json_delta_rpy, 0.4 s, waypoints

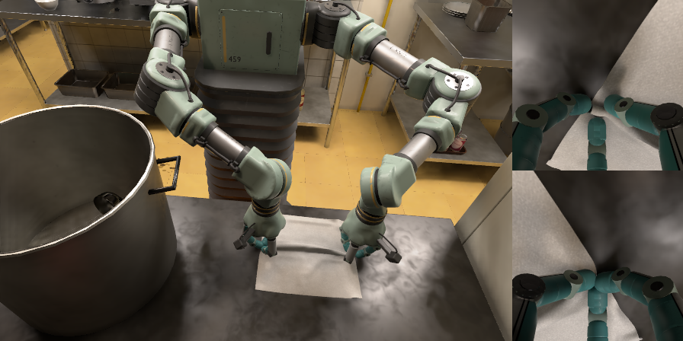R 524 80 11, 1 0 -100, -88 -48 -1, 0, tips 0 -10 142, 5 3 140, -5 3 140. L 524 300 15, 1 0 -100, 87 -49 1, 16, tips 0 16 146, 13 -8 147, -14 -9 146. Camera 960 82 693, -72 -4 -70, -9 100 3

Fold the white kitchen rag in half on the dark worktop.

{"right": {"position": {"x": -0.7, "y": 4.9, "z": -3.2}, "rotation": {"roll": 0.0, "pitch": 0.2, "yaw": 0.1}, "grip": 0.14, "thumb": {"thumb_x": 0.0, "thumb_y": 21.0, "thumb_z": -13.0}, "index": {"index_x": -24.0, "index_y": -13.0, "index_z": -20.0}, "middle": {"middle_x": 24.0, "middle_y": -14.0, "middle_z": -19.0}}, "left": {"position": {"x": -0.1, "y": -3.9, "z": -3.7}, "rotation": {"roll": 0.0, "pitch": 0.1, "yaw": 0.0}, "grip": 0.02, "thumb": {"thumb_x": 0.0, "thumb_y": -6.9, "thumb_z": 1.1}, "index": {"index_x": -6.1, "index_y": 4.4, "index_z": 0.0}, "middle": {"middle_x": 4.9, "middle_y": 4.0, "middle_z": 1.0}}}
